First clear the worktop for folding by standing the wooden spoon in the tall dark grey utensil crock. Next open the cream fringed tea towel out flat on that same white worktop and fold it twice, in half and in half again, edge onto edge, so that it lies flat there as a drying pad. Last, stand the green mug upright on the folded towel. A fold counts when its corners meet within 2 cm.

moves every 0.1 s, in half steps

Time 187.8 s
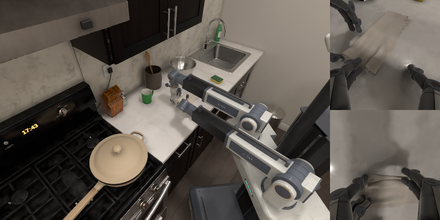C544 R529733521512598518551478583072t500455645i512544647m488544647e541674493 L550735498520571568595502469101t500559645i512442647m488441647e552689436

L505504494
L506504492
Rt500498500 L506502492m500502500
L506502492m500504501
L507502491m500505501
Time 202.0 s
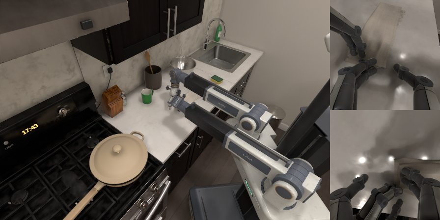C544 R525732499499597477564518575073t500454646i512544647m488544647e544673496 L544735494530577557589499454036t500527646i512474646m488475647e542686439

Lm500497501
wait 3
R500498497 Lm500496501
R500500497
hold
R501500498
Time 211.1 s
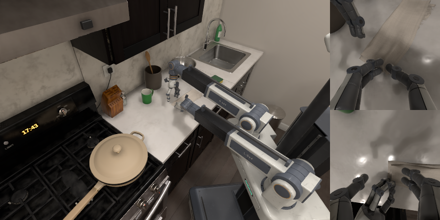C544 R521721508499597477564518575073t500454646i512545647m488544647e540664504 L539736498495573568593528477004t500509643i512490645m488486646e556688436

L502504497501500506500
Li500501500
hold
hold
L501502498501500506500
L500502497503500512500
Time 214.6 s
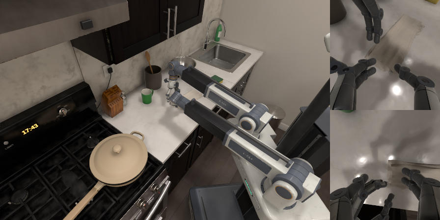C544 R521721507499597477564518575073t500454646i512545647m488544647e540664504 L534727497515577562597500476039t500529645i512473647m488473647e541679439

R496506479 L522516502
R496506479 L520518503
R495506481 L519518502
R496506482 L512518501
R495506484 L507518501
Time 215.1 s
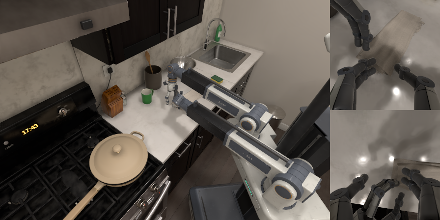C544 R520724503499597477564518575073t500454646i512545647m488544647e539666499 L538732498515577562597500476039t500529645i512473647m488473647e545683440

R497504488 L503514500
L503506500
hold
hold
hold
L500500497
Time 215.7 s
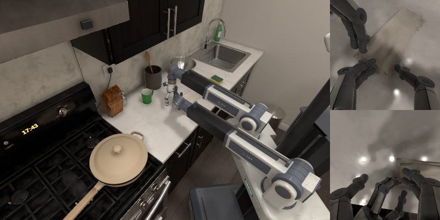C544 R519724501499597477564518575073t500454646i512545647m488544647e538667498 L539734498515577562597500476039t500529645i512473647m488473647e545685440

L501504498
L501506498
hold
L502504497
L502506497
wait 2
R501508496
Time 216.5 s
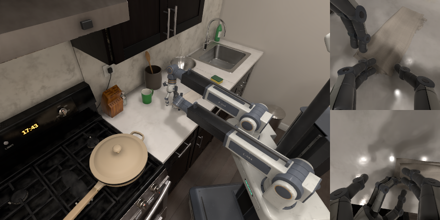C544 R519725501499597477564518575073t500454646i512545647m488544647e538667498 L539735498515576563597501476039t500529645i512473647m488473646e545686440

R502518494 L501506498
R503524492 Lm500500501
R502524494
R501524496 L502506497m500499502
R500520497
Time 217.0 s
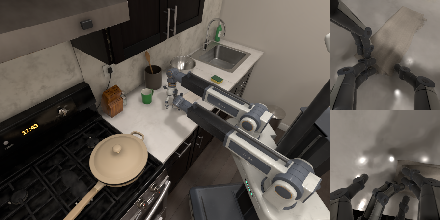C544 R519731500499597477564518575073t500454646i512545647m488544647e539672497 L539735498515576563597501476039t500529645i512473647m488473646e545686440

R500512497
hold
hold
hold
Ri500499500 Lm500498501
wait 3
R497498500
R496500502
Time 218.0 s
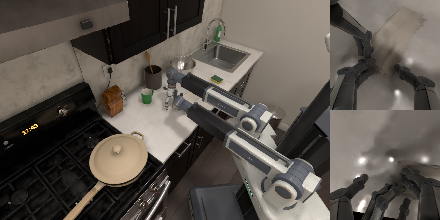C544 R519733500499597478564518575073t500454646i512544647m488544647e538674497 L539735498515576563597501476039t500529645i512473647m488473647e545686440

R495500504
R495500504
R494500505
R492500504
R493500502
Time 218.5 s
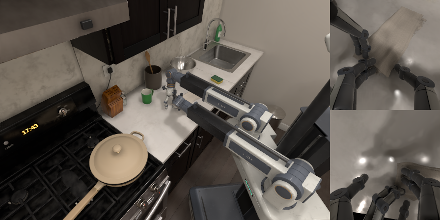C544 R518733502500597478564517575072t500454646i512543647m488544647e537674499 L539735498515576563597501476039t500529645i512473647m488473647e545686440

R495500504i500501500 L501508498
hold
hold
hold
R498492499i500502500 Lm500498500
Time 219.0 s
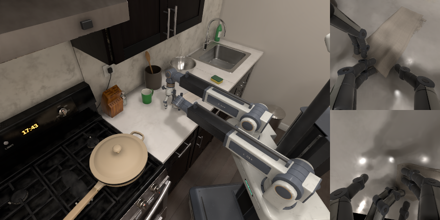C544 R517733502500597478564517575072t500454646i512543646m488544647e536674499 L539735498515576563597501476039t500529645i512473647m488473647e545686440

R500484500
R499474502
R499466507 L501506498
R499462512i500499500 L502500497
R498464519 L501492498m500498502
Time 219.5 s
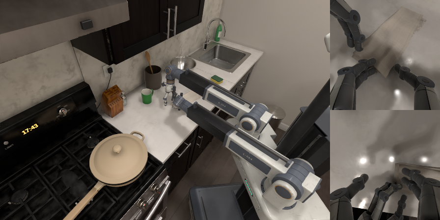C544 R516726504499597478564518575073t500454646i512545646m488544647e536669501 L539735498515577563597500476039t500529645i512473647m488472646e545686440

R498468522 L497482498
R500472523 L494474495
R501476521 L486470489m500501499
R502480517 L480472487m500502499
R501488511 L477476487
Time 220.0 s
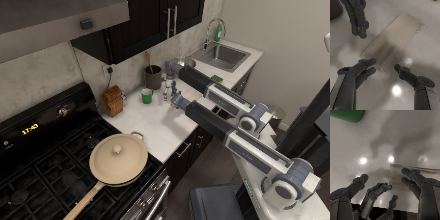C544 R516720510499597477564518575073t500454646i512544646m488544647e535663506 L535729497515577562597500477039t500529645i512473647m488472647e542681439

R501492508 L481482485
R501494506 L487488487
L492494491
R503498500
hold
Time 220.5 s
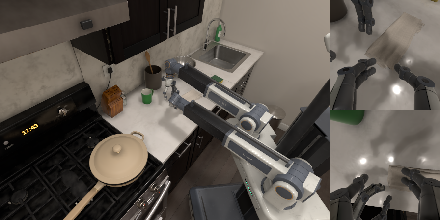C544 R516720511499597477564518575073t500454646i512544646m488544647e535663508 L532728495515577562597500476039t500529645i512473647m488472647e539679437

hold
hold
R503506490 L508502503
R506514479 L514508508
R508518473 L517512511
R508518473 L517514508
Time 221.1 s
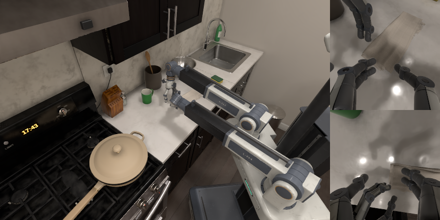C544 R517723507499597477564518575073t500454646i512544646m488544647e536665505 L535730497515577562597500477039t500529645i512473647m488472647e541681438

R507518475 L517514508
R506518476 L514514508
R507516478 L509514505
R506514479 L506516502
hold
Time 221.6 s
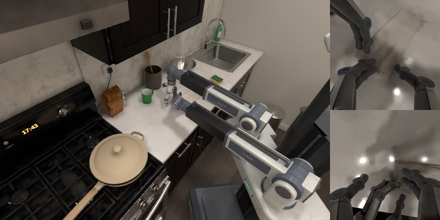C544 R518728502499597477564518575073t500454646i512544646m488544647e538669499 L537734498515577562597500476039t500529645i512473647m488472647e543685440

R502500494
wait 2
L500498497
L501502498
L501506498
hold
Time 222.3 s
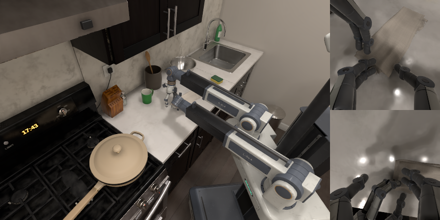C544 R518728502499597477564518575073t500454646i512544646m488544647e538670499 L537735498515577563597500477039t500529645i512473647m488472646e543686440

L501504498
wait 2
R501506498
R501516496 L502504497
R501520496 L502506497m500500501
R501518496
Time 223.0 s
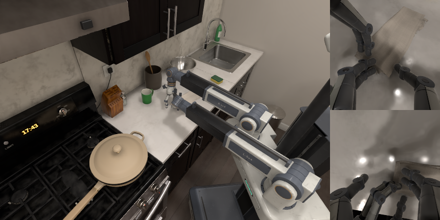C544 R518731502499597477564518575073t500454646i512544646m488544647e538672499 L537735498515576563597501476039t500529645i512473647m488473646e543686440

R500510497
R500502497
hold
hold
Ri500501500 Lm500500501
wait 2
R498498499
hold
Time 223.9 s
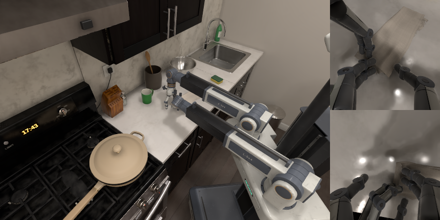C544 R518733502499597478564518575073t500454646i512544646m488544647e538674499 L537735498515576563597501476039t500529645i512473647m488473646e544686440

Ri500500501
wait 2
R498498499 Lm500500501
R496500499
R494500498
R493498499
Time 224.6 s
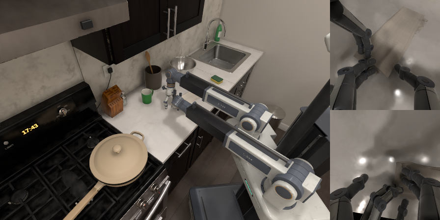C544 R517733502499597478564517575073t500454646i512545647m488544647e537674499 L537735498515576563597501476039t500529645i512473647m488473647e544686440

R493500499i500499500 Lm500500501
R493500499
R493498499
R493498499
Ri500500499
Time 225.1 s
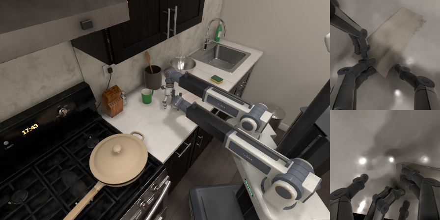C544 R515733502500597478564517575073t500454646i512544647m488544647e535674499 L537735498515576563597501476039t500529645i512473647m488473647e544686440

hold
hold
R501492498
R500482500
R500472503
R498466506i500500501 L501504498
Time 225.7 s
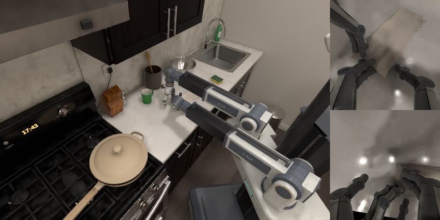C544 R515730502499597478564518575073t500454646i512544646m488544647e535671499 L537735498515576563597501476039t500529645i512473647m488473647e544686440

R499464512 L501498498
R497464518 L501492498m500499501
R498468522 L499488494
R501472521 L495486491
R501476521 L488482486m500500499
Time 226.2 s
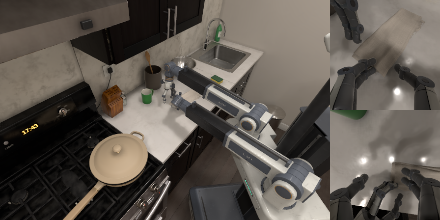C544 R514722507499597477564518575073t500454646i512544647m488544647e534665504 L536733498515577562597500477039t500529645i512473647m488472648e543684439

R501480518 L482478484
R502486514 L478474486
R504492508 L477474487
R502496504 L482478491
R502496501 L486484495
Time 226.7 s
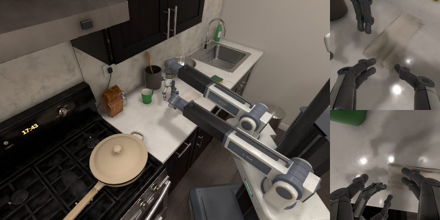C544 R515719511499597477564518575073t500454646i512544647m488544647e533662507 L531728495515577562597500477039t500529645i512473647m488472647e538680437

hold
hold
R501498498 L501498498
hold
R504498501 L501498498502500501500
R519498515 L504498501501500506500
